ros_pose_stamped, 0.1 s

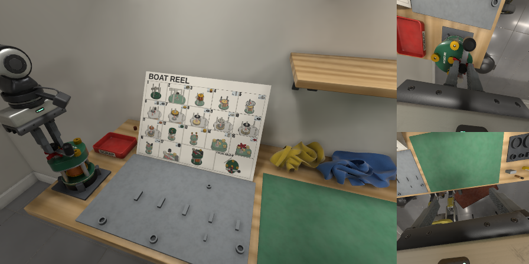R 370 -330 363, 0 0 -100, 0 -100 0, 110. L 415 469 165, 0 0 -100, -99 11 0, 19. Base. Head 13 36. Camera 126 20 481, 79 18 -58, 23 -97 0
right_pose: {position: {x: 0.3701, y: -0.3298, z: 0.3626}, orientation: {x: 1.000, y: 0.000, z: 0.000, w: 0.000}}
right_gripper: {position: 0.1100}
left_pose: {position: {x: 0.4147, y: 0.4695, z: 0.1653}, orientation: {x: -0.665, y: 0.746, z: 0.000, w: 0.002}}
left_gripper: {position: 0.0187}
base: {forward: 0.0000, left: 0.0000, turn_left: 0.000}
head: {pan: 0.229, tilt: 0.621}

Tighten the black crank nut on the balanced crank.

right_pose: {position: {x: 0.3699, y: -0.3301, z: 0.3627}, orientation: {x: 1.000, y: 0.000, z: 0.000, w: 0.000}}
left_pose: {position: {x: 0.4125, y: 0.4700, z: 0.1663}, orientation: {x: -0.459, y: 0.888, z: 0.000, w: 0.002}}
left_gripper: {position: 0.0000}
base: {forward: -0.0001, left: 0.0000, turn_left: 0.000}
